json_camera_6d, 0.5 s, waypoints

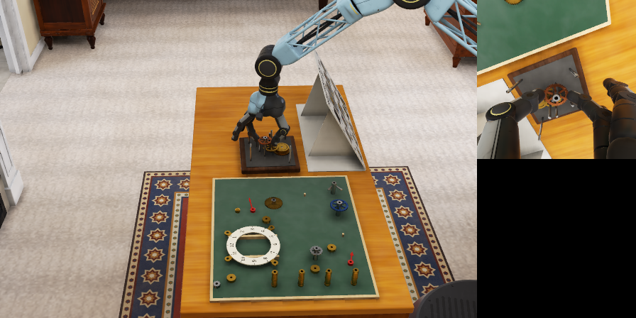R 87 -70 1903, -3 80 60, -93 -24 27, 39, tips 0 -33 175, 30 94 176, 0 29 178, -30 95 176. Camera 1205, -1 -79 -61
{"arm": {"position": [0.087, -0.070, 1.903], "rotation": [-0.363, 0.556, -0.748, -0.931, -0.240, 0.273], "gripper": 0.039, "thumb": [0.000, -0.033, 0.175], "index": [0.030, 0.094, 0.176], "middle": [0.000, 0.029, 0.178], "ring": [-0.030, 0.095, 0.176]}}

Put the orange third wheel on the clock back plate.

{"arm": {"position": [0.089, -0.069, 1.907], "rotation": [-0.363, 0.549, -0.753, -0.931, -0.243, 0.272], "gripper": 0.024, "thumb": [0.000, -0.028, 0.174], "index": [0.030, 0.094, 0.176], "middle": [0.000, 0.022, 0.176], "ring": [-0.030, 0.095, 0.176]}}
